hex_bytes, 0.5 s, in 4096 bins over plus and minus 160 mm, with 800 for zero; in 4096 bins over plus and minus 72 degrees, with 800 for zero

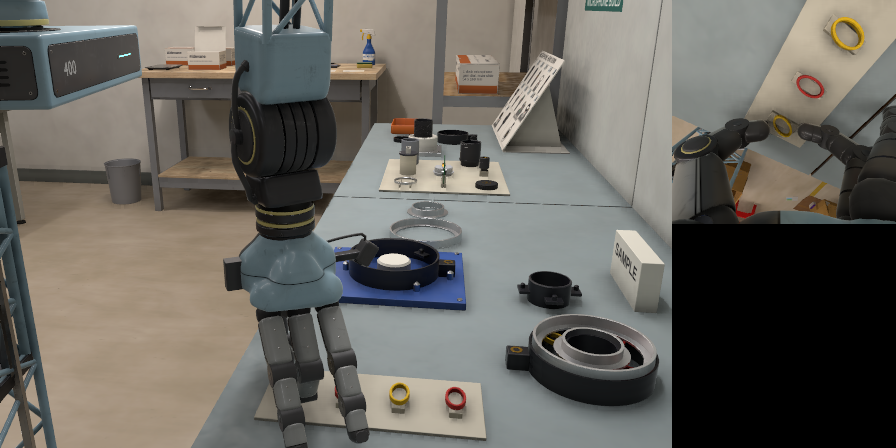R -53 391 616, 0 100 0, 34 0 -94, 34, tips 0 -30 158, 30 124 157, 0 27 160, -30 124 157. Base. Camera 413, 0 32 95, 100 1 0

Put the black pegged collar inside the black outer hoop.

80F80467B80080080EC70800800800800800800800800800800800800800800800
